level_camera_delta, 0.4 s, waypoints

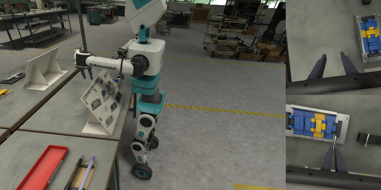R -164 675 1315, 0 100 1, 8 -1 100, 11. L -448 622 1193, 2 96 26, 100 0 -9, 51. Base. Camera 736, 3 55 84, 100 -5 0

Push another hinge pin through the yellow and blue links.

R501506421499501500489 L500501500500500500500 B500500500
